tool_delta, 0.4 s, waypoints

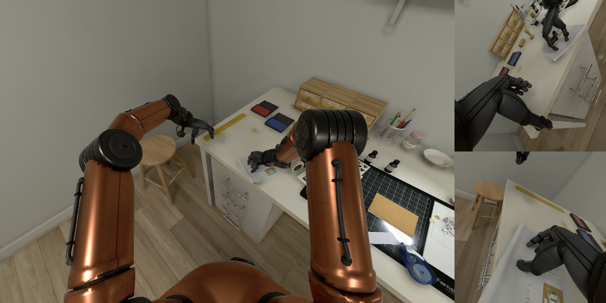R 104 658 507, -27 96 -6, -23 -1 97, 19, tips 11 18 104, 13 62 105, 5 36 62, -8 34 55. L -108 565 589, 0 100 -1, -90 0 -43, 75, tips 13 4 104, 18 -83 106, 4 -83 105, -10 -84 102. Camera 670, 0 74 67, 100 0 0

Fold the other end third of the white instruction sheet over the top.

R496497503481500565500t503500501i500500500m500500499r500500500 L499500500501499499499t500500499i500500499m500500500r500500500
